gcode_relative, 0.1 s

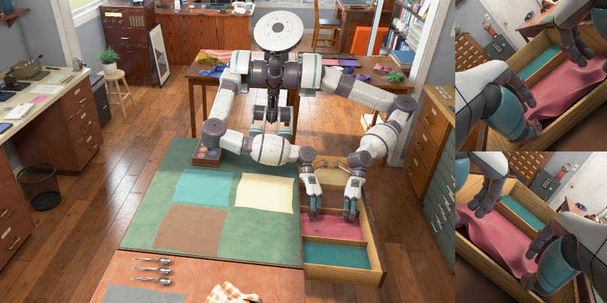R 735 217 735, 25 0 -97, 95 19 25, 26, tips 21 35 153, 30 81 154, 6 82 155. L 733 375 736, 26 0 -97, -95 17 -26, 26, tips 21 -35 153, 29 -81 154, 6 -81 154. Base. Camera 1984 13 1849, -83 -12 -55, -14 99 0

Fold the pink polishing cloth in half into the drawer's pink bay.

T1 G91 G1 X-1.0 Y0.1 Z2.4 A0.0 B0.0 C0.0 S26.5
T1 M100 (thumb) -1.0 0.0 0.6
T2 G91 G1 X-0.5 Y-0.1 Z2.2 A0.0 B0.0 C0.0 S26.1
